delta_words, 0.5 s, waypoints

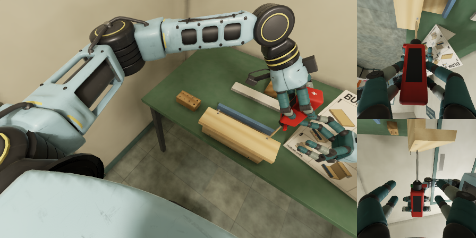R 371 404 218, -90 0 43, -43 0 -90, 79, tips 18 -48 131, 19 47 131, -19 47 131, -19 -48 131. L 308 314 249, 61 72 -32, 44 2 90, 34, tips 19 22 129, 19 -29 131, -19 -28 131, -19 23 130. Base. Head 27 56. Camera 677, 0 83 55, 100 0 0

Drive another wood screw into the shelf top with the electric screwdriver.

R left 48 down 1 away 17 open 1t500500500i500500500m500500500r500500500 L up 1 close 15t500464480i499554463m500552465r500450463 B500500500
